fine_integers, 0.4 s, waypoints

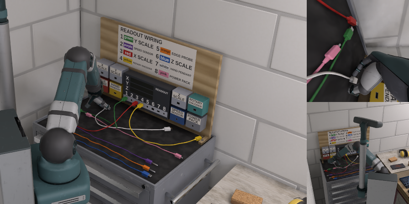R 439 601 11, 59 3 -80, -18 98 -10, 20, tips 10 7 124, 20 43 118, 5 40 64. Base. Camera -255 -1235 1118, 41 78 -48, 90 -43 6
43874,60123,1139,-2709,24910,-464,1954,1008,702,12352,2030,4319,11800,506,3994,6380,0,0,0

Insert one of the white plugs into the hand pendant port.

44842,59571,1203,-2519,24935,-532,1986,1024,696,12349,2026,4303,11795,503,3953,6436,1,1,-2
